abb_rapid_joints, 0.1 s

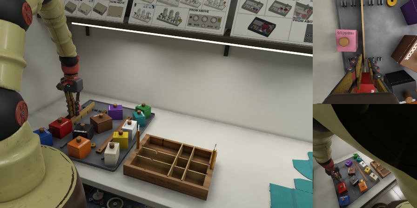R joints -49 34 33 75 0 38 23, 451 484 931, 0 0 -100, 45 -89 0, 15. Torso joints 344. Base. Camera -55 -549 1545, 65 61 -45, 71 -70 6
MoveAbsJ [-49.0,34.0,32.6,75.2,-0.2,38.1,22.7], vmax, fine, tool0;
g_MoveTo 15.0;
Set_torso [344.1];
Set_base [0.0,0.0,0.0];

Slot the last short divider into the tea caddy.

MoveAbsJ [-49.0,35.0,32.9,74.7,-0.2,37.2,22.7], vmax, fine, tool0;
Set_base [0.1,-0.1,0.0];
